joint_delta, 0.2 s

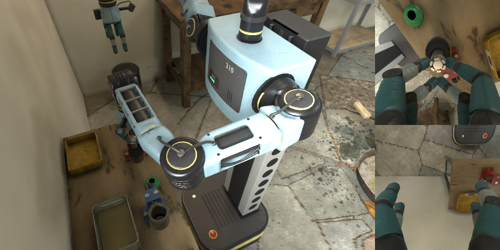R joints 19 121 -7 114 -58 91 107, 353 -408 334, 0 0 -100, 0 100 0, 112, tips 19 -66 131, 19 66 131, -19 66 131, -19 -66 131. L joints 79 4 -83 89 -101 96 53, 401 -74 155, -1 0 -100, 86 -51 -1, 19, tips 19 18 130, 19 -17 130, -19 -5 131, -19 6 131. Torso joints 731. Base. Camera 457 494 778, -28 -63 -72, -91 41 0

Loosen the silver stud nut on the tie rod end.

L496492505486489506667485t500488495i500520491m500523486r500477486
